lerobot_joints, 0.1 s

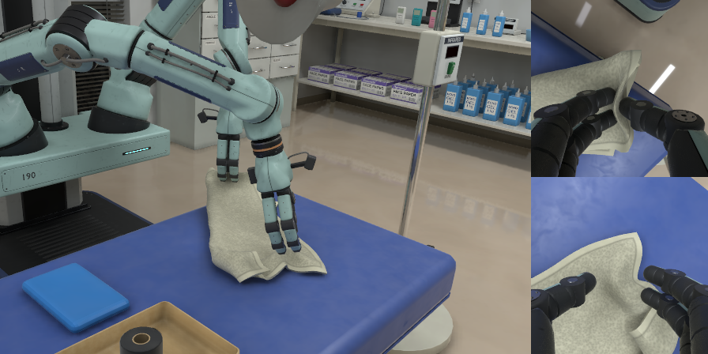R joints -13 69 17 53 -56 63 77, 800 59 67, 26 15 -95, 55 -83 2, 56, tips 0 -40 177, 15 38 178, -15 38 178. L joints 7 25 13 127 -56 43 -21, 471 215 65, 3 -1 -100, -61 79 -3, 0, tips 0 10 175, 15 -13 178, -15 -13 178. Torso joints 153. Camera 1395 -731 569, -60 71 -36, 74 66 7
{"right_j1.pos": -13.1, "right_j2.pos": 68.8, "right_j3.pos": 16.8, "right_j4.pos": 53.1, "right_j5.pos": -55.7, "right_j6.pos": 62.6, "right_j7.pos": 76.7, "right_grip.pos": 37, "right_thumb_x.pos": 0.0, "right_thumb_y.pos": -40.3, "right_thumb_z.pos": 176.8, "right_index_x.pos": 15.2, "right_index_y.pos": 38.4, "right_index_z.pos": 177.9, "right_middle_x.pos": -15.2, "right_middle_y.pos": 38.5, "right_middle_z.pos": 178.0, "left_j1.pos": 7.2, "left_j2.pos": 24.9, "left_j3.pos": 13.4, "left_j4.pos": 127.3, "left_j5.pos": -56.0, "left_j6.pos": 43.2, "left_j7.pos": -20.5, "left_grip.pos": 0, "left_thumb_x.pos": 0.0, "left_thumb_y.pos": 10.2, "left_thumb_z.pos": 175.5, "left_index_x.pos": 15.2, "left_index_y.pos": -12.8, "left_index_z.pos": 177.8, "left_middle_x.pos": -15.2, "left_middle_y.pos": -12.6, "left_middle_z.pos": 177.8, "t1.pos": 152.6}

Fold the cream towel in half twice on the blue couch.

{"right_j1.pos": -14.2, "right_j2.pos": 70.1, "right_j3.pos": 17.4, "right_j4.pos": 49.3, "right_j5.pos": -56.6, "right_j6.pos": 73.3, "right_j7.pos": 57.9, "right_grip.pos": 37, "right_thumb_x.pos": 0.0, "right_thumb_y.pos": -40.4, "right_thumb_z.pos": 176.9, "right_index_x.pos": 15.2, "right_index_y.pos": 39.0, "right_index_z.pos": 177.8, "right_middle_x.pos": -15.2, "right_middle_y.pos": 39.7, "right_middle_z.pos": 177.8, "left_j1.pos": 7.2, "left_j2.pos": 24.0, "left_j3.pos": 13.0, "left_j4.pos": 130.1, "left_j5.pos": -54.6, "left_j6.pos": 44.4, "left_j7.pos": -19.2, "left_grip.pos": 0, "left_thumb_x.pos": 0.0, "left_thumb_y.pos": -14.4, "left_thumb_z.pos": 161.4, "left_index_x.pos": 15.2, "left_index_y.pos": 9.3, "left_index_z.pos": 167.6, "left_middle_x.pos": -15.2, "left_middle_y.pos": 8.3, "left_middle_z.pos": 168.2, "t1.pos": 152.6}
